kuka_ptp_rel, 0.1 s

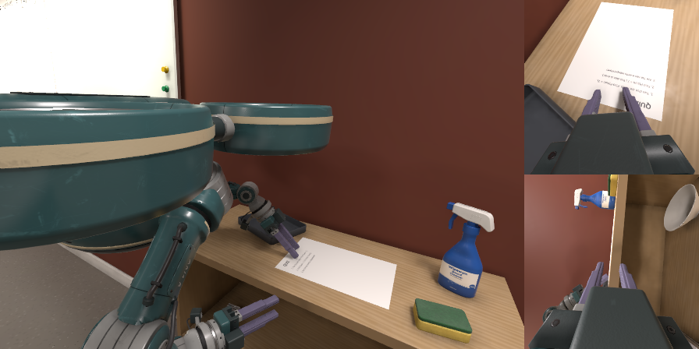R joints -62 16 -18 108 52 66 50, 155 -275 -1, 91 -41 1, 1 0 -100, 30. L joints 61 -15 -76 54 57 -49 -3, 387 -221 15, 24 -61 -75, -93 -37 0, 40. Torso joints 562. Camera -303 -513 459, 82 50 -27, 53 -85 3

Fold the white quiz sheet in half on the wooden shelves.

R: PTP_REL {A1 0.20, A2 0.11, A3 0.30, A4 0.29, A5 0.34, A6 -0.49, A7 -0.19}
L: PTP_REL {A1 -0.41, A2 1.00, A3 -0.90, A4 4.77, A5 -1.99, A6 -2.81, A7 3.91}
L: GRIP(40.3)
